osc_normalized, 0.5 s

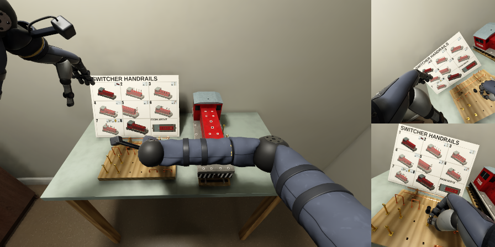R 528 162 872, 10 40 -91, 99 -12 6, 0, tips 15 41 125, 16 55 126, 6 44 68, -10 41 61, -21 40 55. L 539 288 1153, 0 0 -100, -100 0 0, 96, tips 15 12 123, 21 -106 124, 4 -106 125, -13 -107 122, -28 -104 102. Base. Camera 134 -2 1373, 76 -2 -65, -2 -100 0

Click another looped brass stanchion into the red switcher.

[0.001, 0.002, 0.073, 0.000, 0.000, 0.000, 1.00, 0.000, 0.000, 0.000, 0.000, 0.000, 0.000, 0.000, 0.000, 0.000, 0.000, 0.000, 0.000, 0.000, 0.000, 0.000, 0.000, 0.000, 0.000, 0.000, 0.000, 0.000, -1.00, 0.000, 0.000, 0.000, 0.000, 0.000, 0.000, 0.000, 0.000, 0.000, 0.000, 0.000, 0.000, 0.000, 0.000, 0.000, 0.000, 0.000, 0.000]
